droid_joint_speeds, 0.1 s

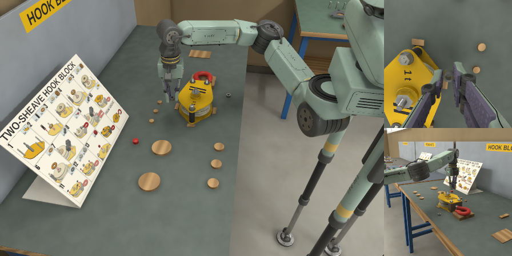R joints 65 103 -79 96 -75 99 -63, 719 -133 947, 1 1 -100, 99 11 1, 16. Torso joints 618. Base. Camera 483 713 1603, 14 -72 -68, -98 -18 0

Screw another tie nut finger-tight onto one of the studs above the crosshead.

[0.43, 0.21, -0.09, -0.13, 0.19, -0.08, -1.13, 1.00, -0.009, 0.000, 0.000, 0.00]
